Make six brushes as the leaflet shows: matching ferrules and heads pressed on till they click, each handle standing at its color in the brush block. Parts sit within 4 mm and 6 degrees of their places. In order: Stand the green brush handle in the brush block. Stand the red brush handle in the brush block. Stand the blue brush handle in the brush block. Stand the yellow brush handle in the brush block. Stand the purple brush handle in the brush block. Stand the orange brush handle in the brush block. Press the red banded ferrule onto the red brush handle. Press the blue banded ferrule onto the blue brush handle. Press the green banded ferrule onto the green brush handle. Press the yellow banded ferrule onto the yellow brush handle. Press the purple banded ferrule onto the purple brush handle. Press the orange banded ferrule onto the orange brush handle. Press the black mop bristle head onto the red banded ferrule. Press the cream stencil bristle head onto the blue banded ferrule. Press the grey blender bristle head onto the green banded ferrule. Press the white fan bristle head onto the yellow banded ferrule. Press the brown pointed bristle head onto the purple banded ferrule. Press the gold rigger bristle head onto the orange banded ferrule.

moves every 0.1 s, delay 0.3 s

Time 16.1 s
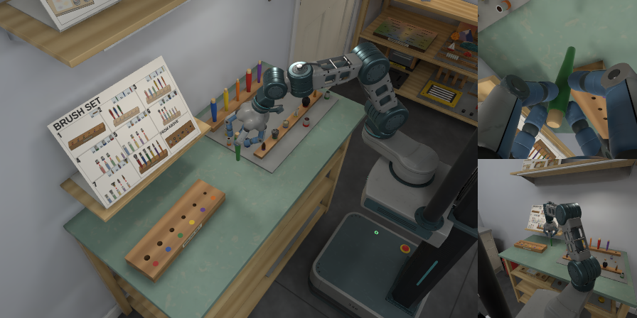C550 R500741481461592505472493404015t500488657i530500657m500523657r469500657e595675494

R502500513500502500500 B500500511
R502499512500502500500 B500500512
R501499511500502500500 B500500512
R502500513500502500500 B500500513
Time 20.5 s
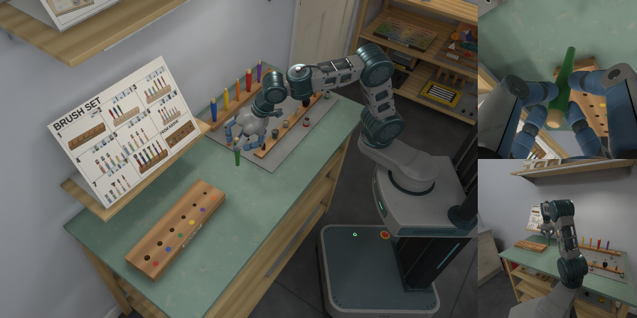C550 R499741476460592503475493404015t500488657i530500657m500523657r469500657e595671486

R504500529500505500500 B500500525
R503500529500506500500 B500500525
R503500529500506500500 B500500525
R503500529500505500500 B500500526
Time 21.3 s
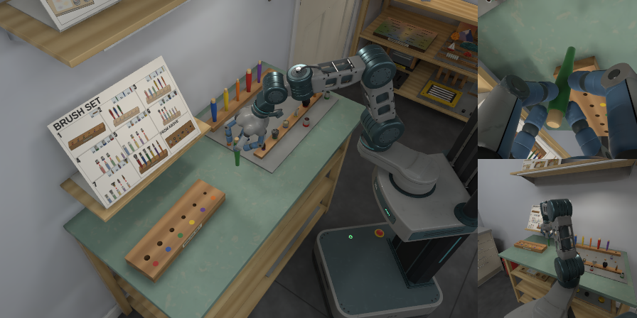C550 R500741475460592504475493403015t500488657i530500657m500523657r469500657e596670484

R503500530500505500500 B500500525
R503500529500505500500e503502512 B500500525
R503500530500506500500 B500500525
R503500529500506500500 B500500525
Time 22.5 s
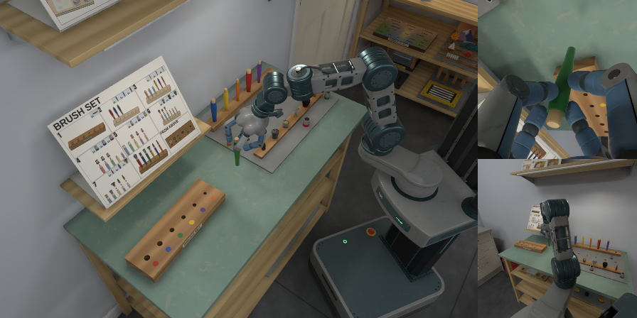C550 R500741475460592504475493403015t500488657i530500657m500523657r469500657e596670481

R502499527500505500500 B500500523
R503500527500505500500 B500500523
R503500527500505500500 B500500523
R503500527500504500500 B500500522
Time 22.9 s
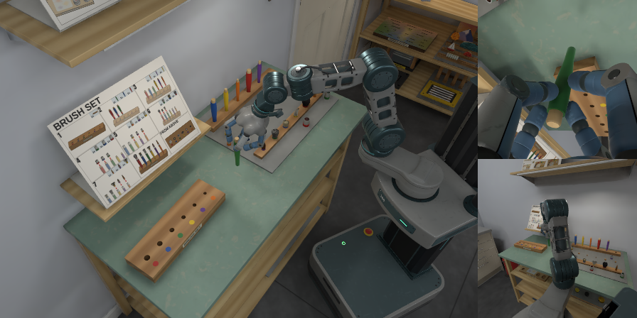C550 R499741476460592504475493404015t500488657i530500657m500523657r469500657e596670480

R502500526500504500500 B500500522
R503500527500505500500 B500500522
R503499526500505500500 B500500522
R503499525500505500500 B500500521
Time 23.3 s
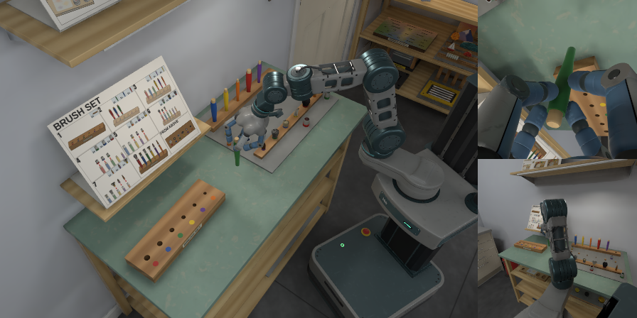C550 R500741476460592503475493403015t500488657i530500657m500523657r469500657e596670479

R502500525500504500500 B500500520
R502500525501504500500 B500500520
R502500525501504500500 B500500520
R503500523500504500500e502501511 B500500520
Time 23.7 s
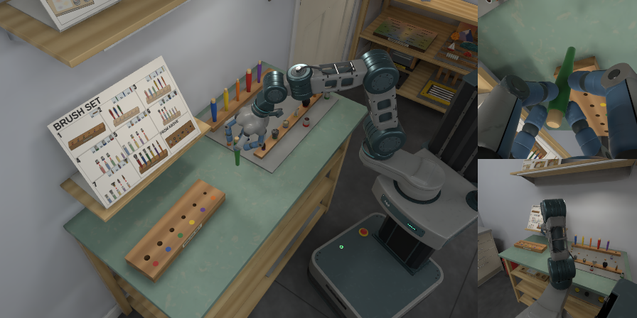C550 R500741476460592504474493404015t500488657i530500657m500523657r469500657e597670478

R503500523500504500500 B500500519
R503499523500504500500 B500500519
R502500522500504500500 B500500518
R502500522500504500500 B500500518
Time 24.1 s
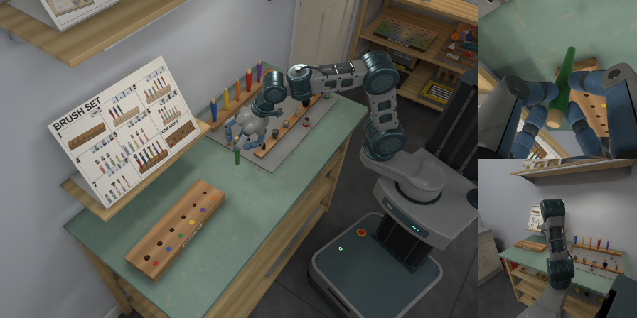C550 R500741476460592504475493404015t500488657i530500657m500523657r469500657e597670477

R502500523500504500500 B500500517
R502500521500504500500 B500500517
R502500519500504500500 B500500517
R502500520500504500500 B500500516
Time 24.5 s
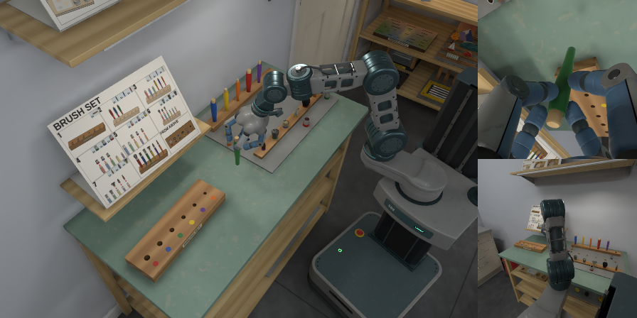C550 R500741477460592504474493404015t500488657i530500657m500523657r469500657e597670477

R502500520500504500500 B500500515
R502500520500503500500 B500500515
R502500518500503500500 B500500515
R502500517500503500500 B500500515
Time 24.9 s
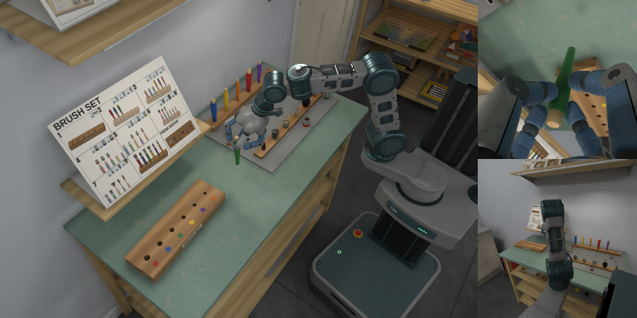C550 R500741477460592504473493404015t500488657i530500657m500523657r469500657e597670476

R502500517500503500500 B500500514
R502499517500503500500 B500500513
R502499516500503500500 B500500512
R502500515500503500500 B500500512
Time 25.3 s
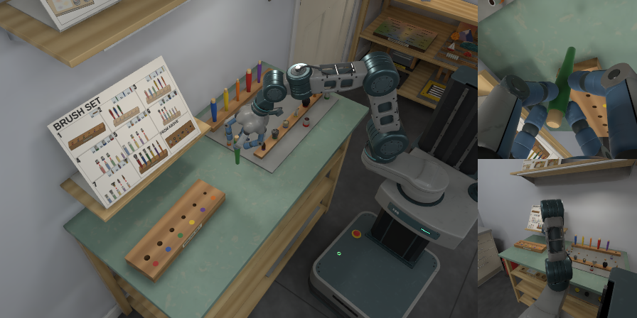C550 R500741478461592504474493404015t500488657i530500657m500523657r469500657e597670475

R502500515 B500500512
R501500515501502500500 B500500511
R501500514501503500500 B500500510
R501500512500503500500 B500500510
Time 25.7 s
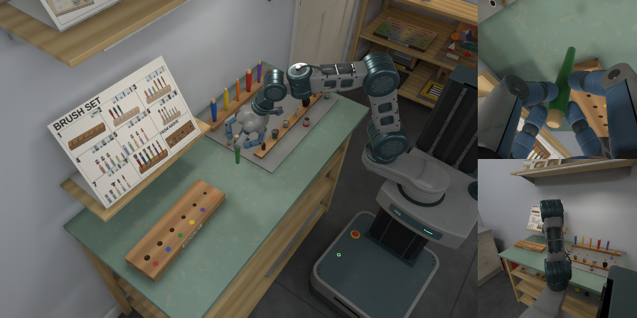C550 R500741478461592504473493404015t500488657i530500657m500523657r469500657e597670475

R502500512 B500500510
R502500512500502500500 B500500509
R501499512500502500500 B500500508
R501499510500502500500 B500500507
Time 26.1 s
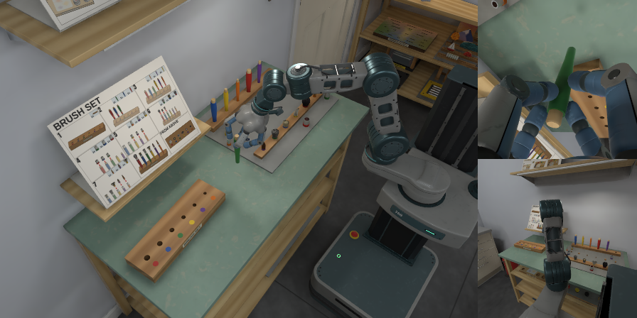C550 R500741479461592504473493404015t500488657i530500657m500523657r469500657e597671475

R501500509500502500500 B500500507
R501500509 B500500507
R501500508500501500500 B500500506
R501500508500502500500 B500500505
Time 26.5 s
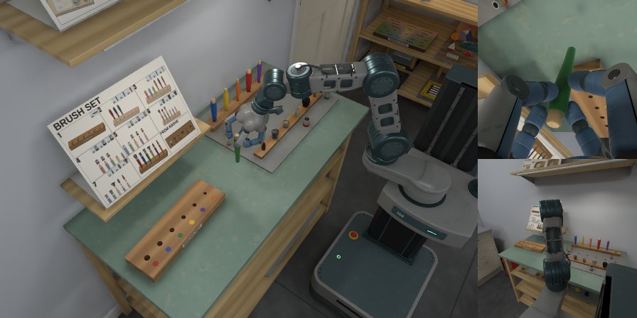C550 R500741480461592505472493404015t500488657i530500657m500523657r469500657e597671474

R501500507 B500500504
R501500506500501500500 B500500504
R501499506500501500500 B500500504
R501499505 B500500503
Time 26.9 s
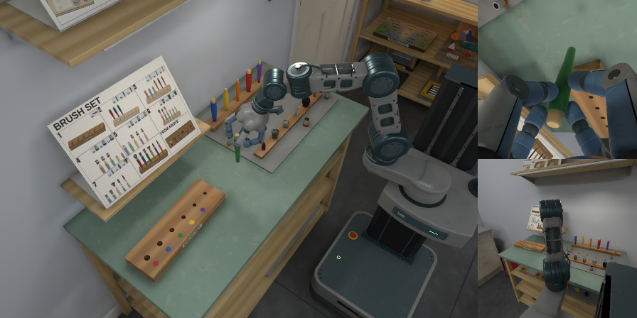C550 R500741480461592505472493404015t500488657i530500657m500523657r469500657e597671474

R500500504 B500500502
R500500503500501500500
R500500503 B500500501
R501499503
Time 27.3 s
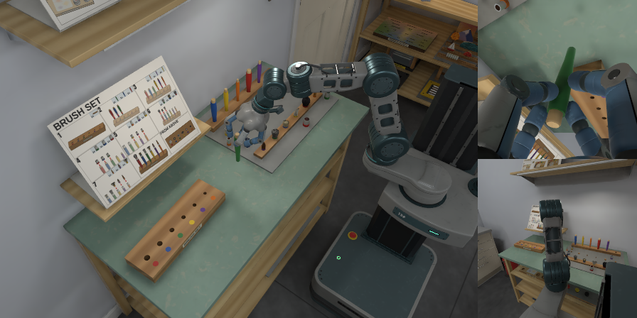C550 R500741481461592505472493404015t500488657i530500657m500523657r469500657e597671474

R501500506500501500500
R502500508 B501500500
R502500506 B502500500
R502499503 B503500500
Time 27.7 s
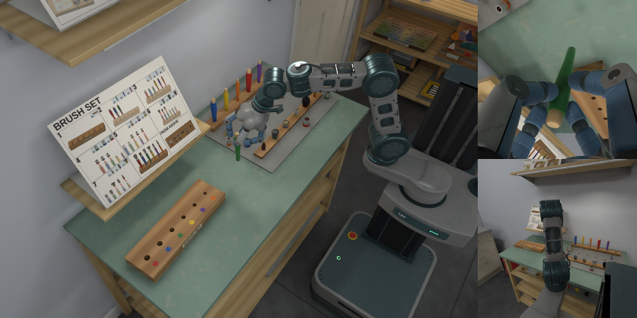C550 R500741482461592505471493404015t500488657i530500657m500523657r469500657e597671475

R502500502 B504500499
R503500503 B504500499
R503500504 B505500500
R504500505 B506500500
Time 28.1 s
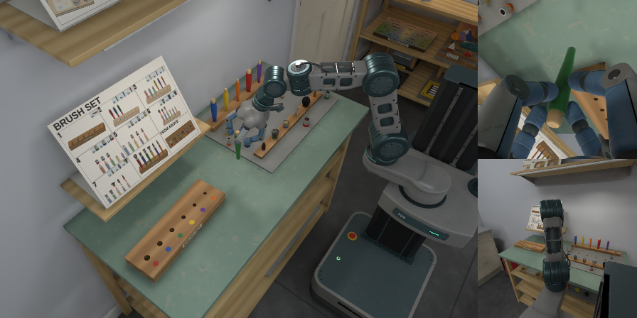C550 R500741483461592505471493405015t500488657i530500657m500523657r469500657e597670475

R504500505 B507500500
R504500506 B507500500
R505499507 B508500500
R506500508 B509500500
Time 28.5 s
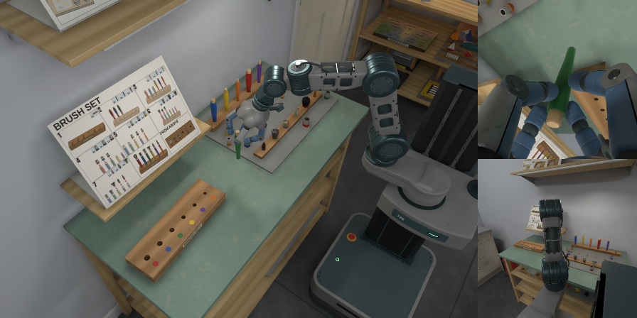C550 R500741483461592505470493405015t500488657i530500657m500523657r469500657e597670474

R506500508e506500507 B509500500
R506500508 B510500500
R507499509 B511500500
R507500508 B511500500
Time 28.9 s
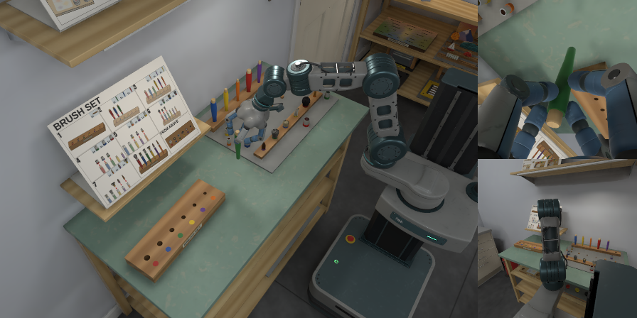C550 R500741483461592505470493405015t500488657i530500657m500523657r469500657e597670473

R507500510 B512500500
R509500512 B513500500
R508500510 B513500500
R508500510 B513500500
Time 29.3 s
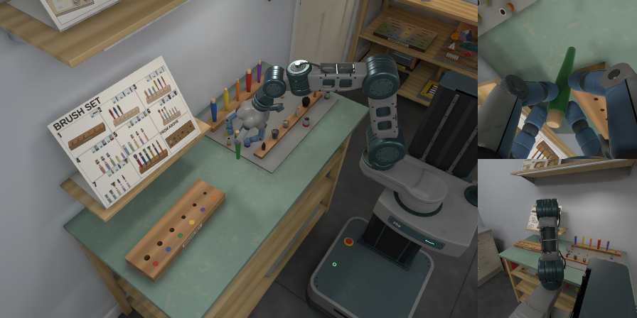C550 R500741483461592505471493405015t500488657i530500657m500523657r469500657e597669471

R509500512 B514500500
R510500513 B515500499
R509499512 B515500499
R510499513 B515500500
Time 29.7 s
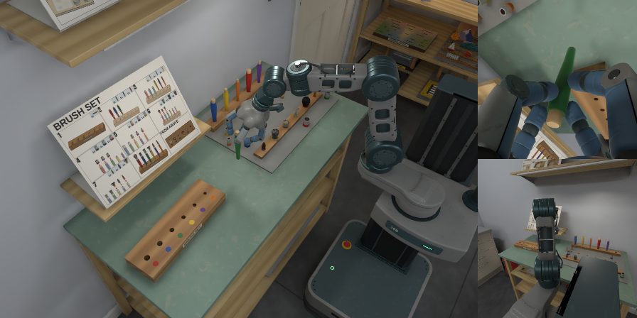C550 R500741484461592505470493405015t500488657i530500657m500523657r469500657e596669468

R510500513 B516500500
R510500513 B516500500
R510500513 B516500500
R510500514 B516500500
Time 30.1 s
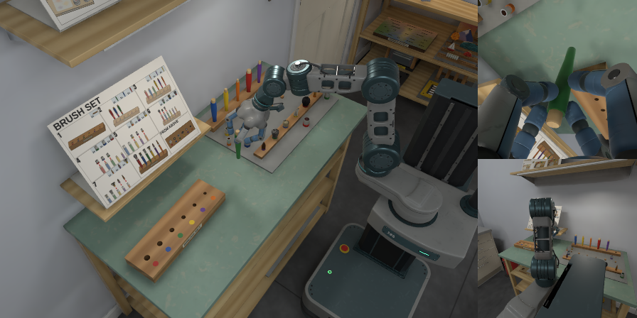C550 R501741484461592505470493405015t500488657i530500657m500523657r469500657e595668464

R510500514 B517500500
R510500514 B517500500
R511500514 B517500500
R511499515 B517500500
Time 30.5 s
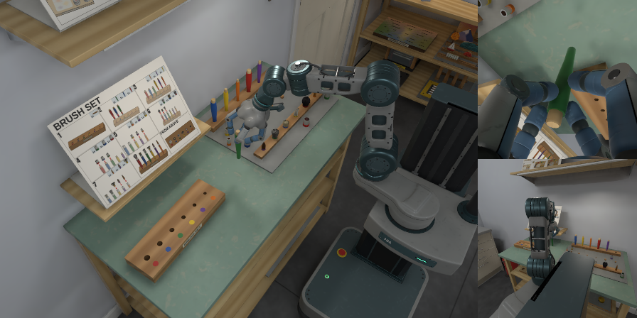C550 R501741484461592505470493405015t500488657i530500657m500523657r469500657e594668460

R511499514 B517500500
R511500513 B517500500
R511500514 B518500500
R510500515 B518500500
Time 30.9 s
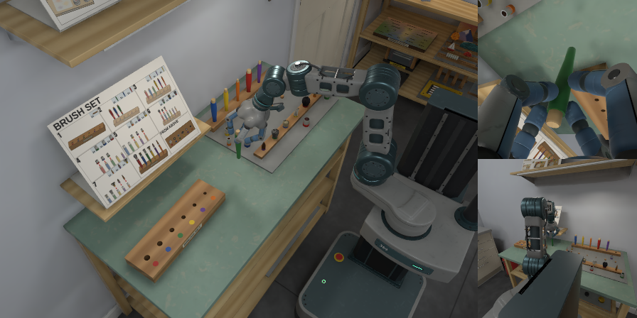C550 R501741484461592505470493405015t500488657i530500657m500523657r469500657e593668456

R510500514 B517500500
R511500514 B516500500
R511500514e508500508 B517500500
R510500514 B517500499
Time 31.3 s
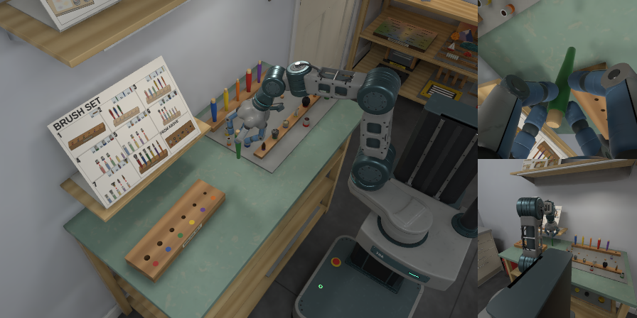C550 R500741484461592505470493405015t500488657i530500657m500523657r469500657e591667452

R510500513 B516500499
R510500514 B516500500
R510500513 B516500500
R510500512 B515500500
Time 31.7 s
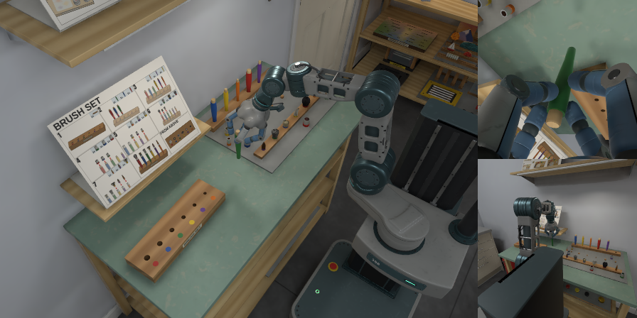C550 R500741484461592505470493405015t500488657i530500657m500523657r469500657e589667449

R510500513 B515500500
R510499513 B515500500
R508499511 B514500500
R508500511 B514500500
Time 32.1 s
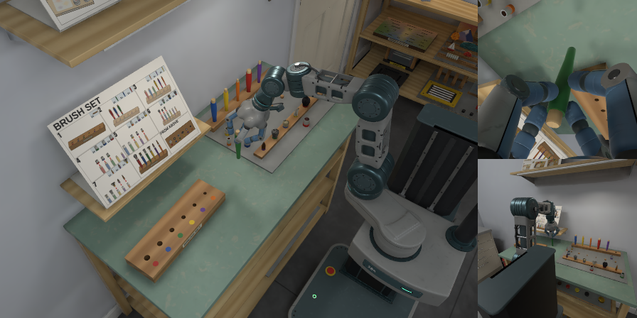C550 R501741484461592505470493405015t500488657i530500657m500523657r469500657e587668446

R509500511 B513500500
R508500510 B513500500
R508500510 B512500500
R507500509 B511500500
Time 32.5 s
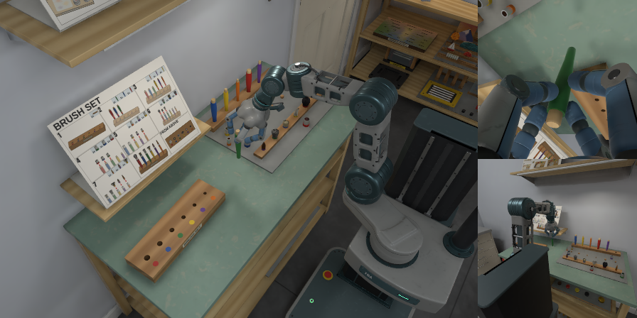C550 R501741484461592505470493405015t500488657i530500657m500523657r469500657e585668442

R507500509 B511500500
R507500509 B511500500
R506500508 B510500500
R505499507 B509500500
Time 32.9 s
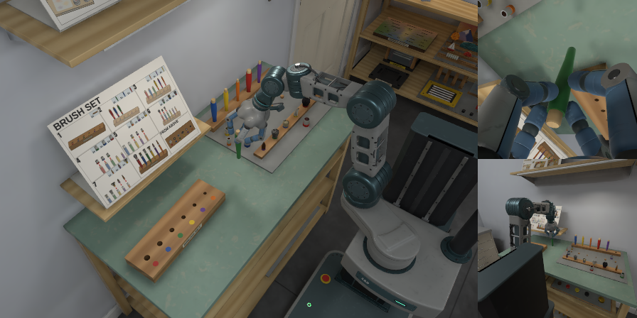C550 R501741484461592505470493405015t500488657i530500657m500523657r469500657e583668440

R505499507 B508500500
R505500506 B507500500
R504500506 B506500500
R504500505 B506500500
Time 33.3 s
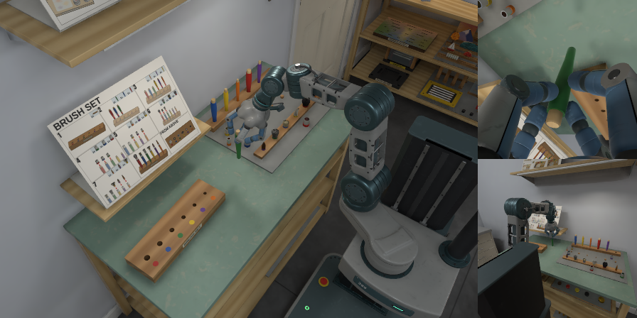C550 R501741484461592505470493405015t500488657i530500657m500523657r469500657e582668438

R503500504 B506500500
R503500503 B505500500
R502500503 B503500500
R502500503 B502500500
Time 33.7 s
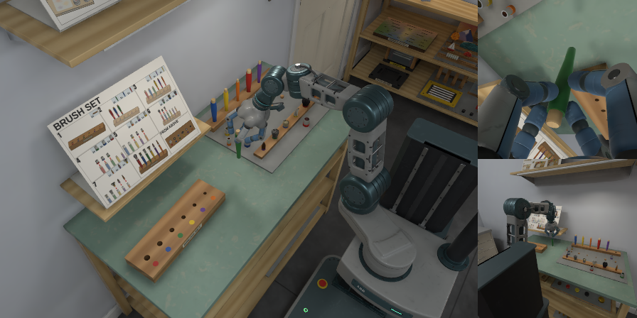C550 R501741484461592505470493405015t500488657i530500657m500523657r469500657e581668437

B502500500
R501499500
hold
R499500499 B500500499
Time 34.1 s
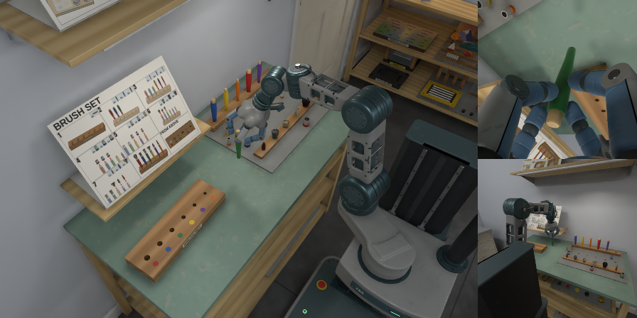C550 R501741485461592505470493405015t500488657i530500657m500523657r469500657e580668436

R498500497
R498500496 B500500498
R499500497 B500500497
R499500498 B500500497
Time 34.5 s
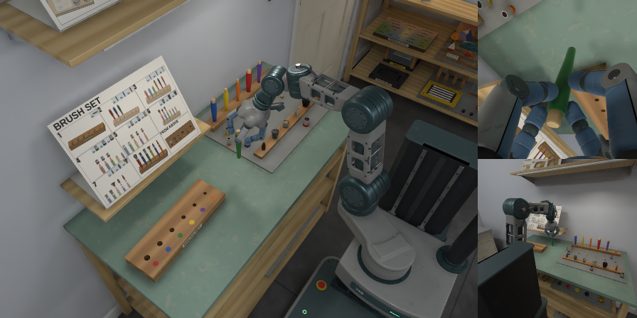C550 R501741484461592505470493405015t500488657i530500657m500523657r469500657e580668436

R498500498500499500500 B500500496
R498500498 B500500496
R498500498 B500500495
R498500497500499500500 B500500495
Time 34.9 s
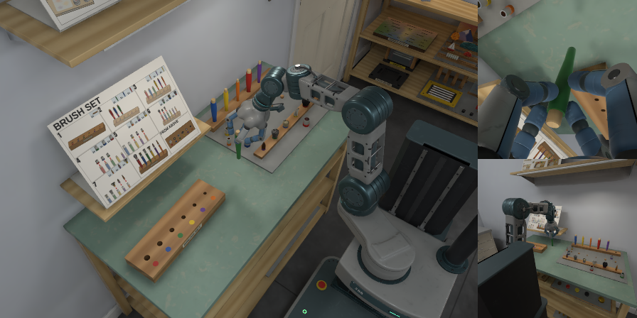C550 R501741484461592506470493405015t500488657i530500657m500523657r469500657e580668436

R497499496 B500500494
R497499495500499500500 B500500493
R497500495 B500500492
R497500495500499500500 B500500492
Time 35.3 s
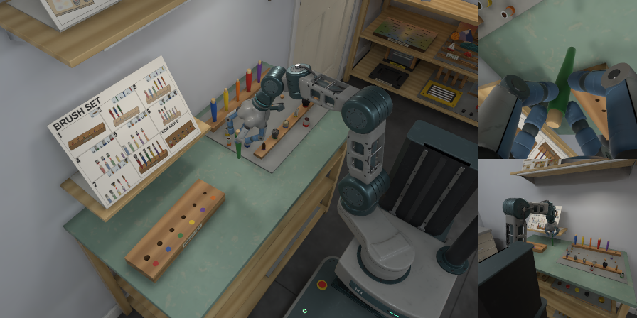C550 R501741484461592506470493405015t500488657i530500657m500523657r469500657e580668436

R496500494500498500500 B500500492
R495500493500498500500 B500500491
R494500493500498500500 B500500491
R494499493500498500500 B500500490
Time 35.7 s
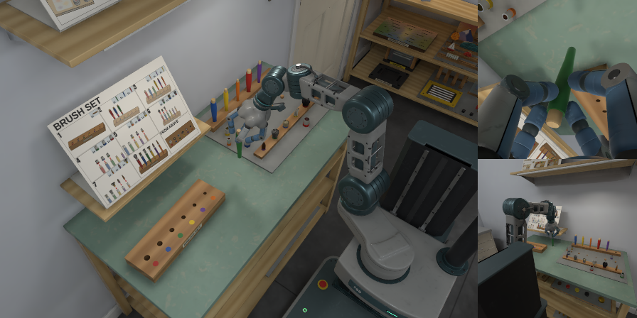C550 R502741485461592506469493405015t500488657i530500657m500523657r469500657e581668436

R494500492500498500500 B500500489
R494500492500498501500 B500500489
R494500492500498501500 B500500489
R494499491500498500500 B500500488
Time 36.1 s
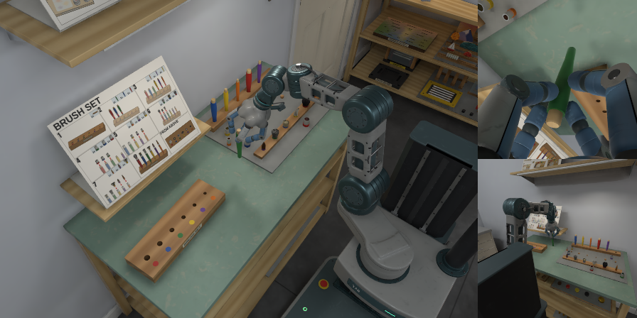C550 R502741485461592506469493405015t500488657i530500657m500523657r469500657e581668437

R493500490500498500500 B500500487
R493500489500497500500 B500500486
R493500490500497500500 B500500486
R492500490500497500500 B500500485
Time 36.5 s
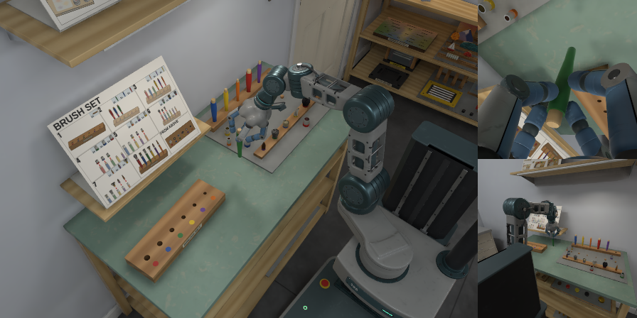C550 R502741486461592506468493405015t500488657i530500657m500523657r469500657e581668437

R491500488500497500500 B500500485
R491500487500497500500 B500500485
R491499487500497500500e499500499 B500500485
R491499488500497500500 B500500484
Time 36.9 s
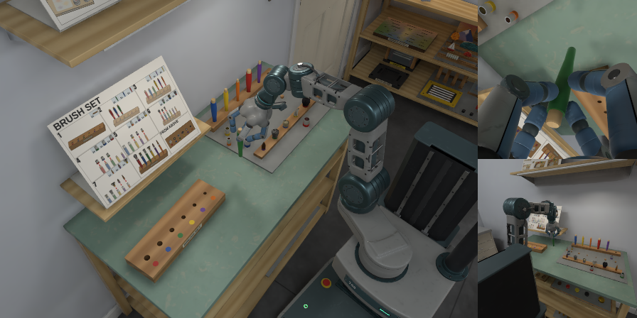C550 R502741486461592506468493405015t500488657i530500657m500523657r469500657e582668437

R491500488500497500500 B500500483
R490500487500497500500 B500500482
R489500486500497500500 B500500482
R489500486500496500500 B500500482
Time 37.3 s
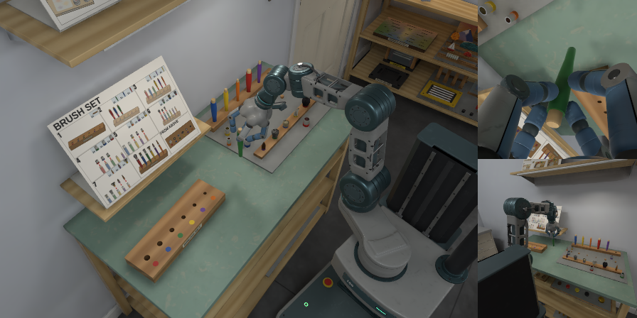C550 R503741487461592507468493406015t500488657i530500657m500523657r469500657e583668438

R489500485500496500500 B500500481
R489500485500496500500 B500500481
R489499485500496500500 B500500481
R488500484499496500500 B500500480
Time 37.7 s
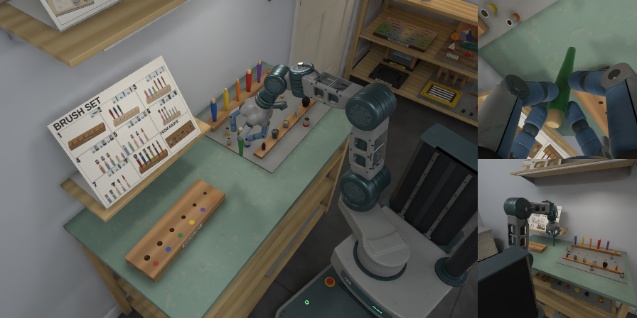C550 R503741487461592507468493406015t500488657i530500657m500523657r469500657e583667439

R488500484499496500500 B500500479
R488500484500496500500 B500500479
R487500483500496500500 B500500479
R487500483500496500500 B500500479
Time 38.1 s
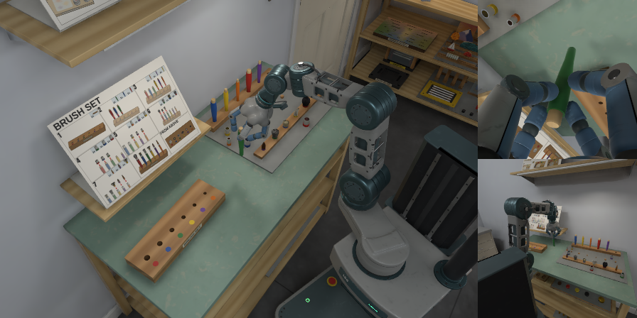C550 R503741487461592507467493406015t500488657i530500657m500523657r469500657e583667439

R487500483500496500500 B500500479
R487499483500496500500 B500500478
R487499482500495500500 B500500478
R487500482500495500500 B500500477
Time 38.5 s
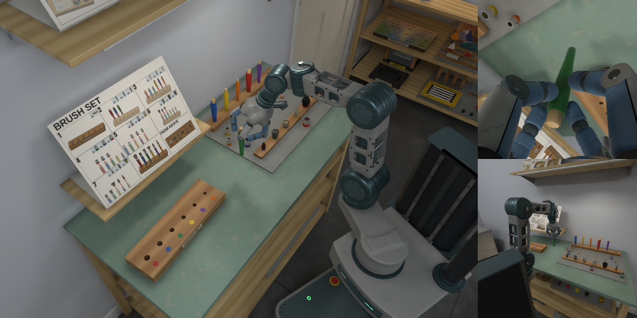C550 R503741488461592507467493406015t500488657i530500657m500523657r469500657e584667440

R486500482500495500500 B500500477
R486500482500496500500 B500500477
R486500482500496500500 B500500477
R485500481500495501500 B500500476
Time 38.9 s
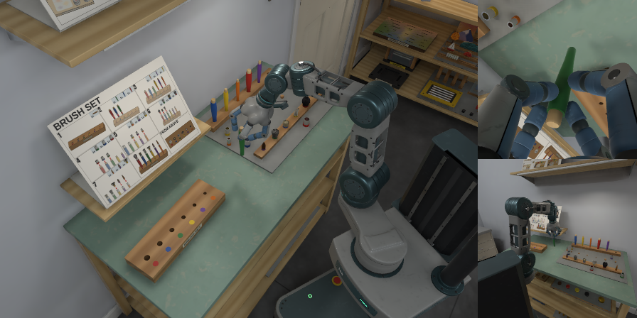C550 R504741488461592507467493406015t500488657i530500657m500523657r469500657e584667440

R485500481500495500500 B500500476
R485500481500495500500 B500500476
R485500480500495500500e497501499 B500500476
R485500480500495500500 B500500476
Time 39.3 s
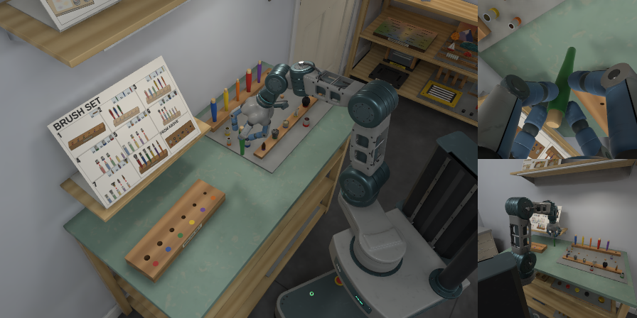C550 R504741488461592507466493406015t500488657i530500657m500523657r469500657e585667441

R486499481500495500500 B500500476
R485499480500495500500 B500500475
R484500480499495500500 B500500475
R485500481499495501500 B500500475
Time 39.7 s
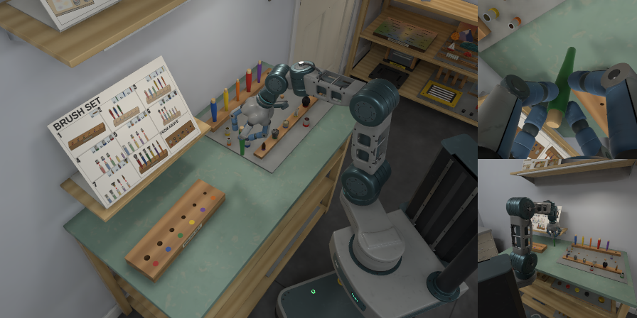C550 R504741489461592508466493406015t500488657i530500657m500523657r469500657e586667442

R485500480500495501500 B500500475
R485500479500495500500 B500500475
R484500479500495500500 B500500475
R483500480500494500500 B500500475
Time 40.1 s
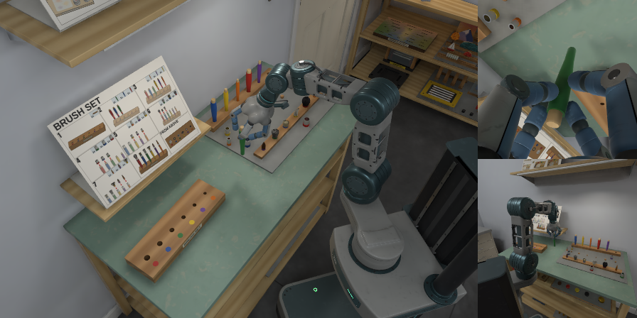C550 R504741489461592507466493406015t500488657i530500657m500523657r469500657e587667443

R484500480500494500500 B500500474
R484499479500495500500 B500500474
R484499479500495500500 B500500475
R484500479500495500500 B500500475
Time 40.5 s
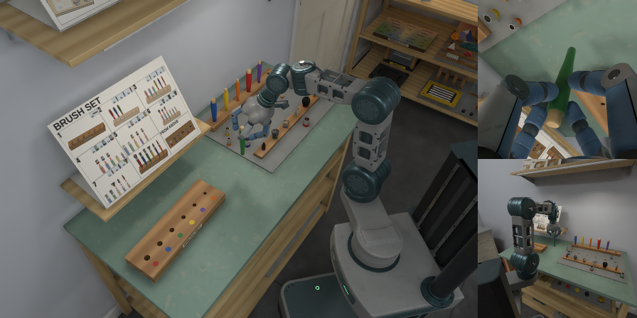C550 R504741489461592507466493406015t500488657i530500657m500523657r469500657e588667444

R484500480500495500500 B500500475
R484500480500495500500 B500500475
R484500480500495500500 B500500475
R485500480500495500500 B500500475
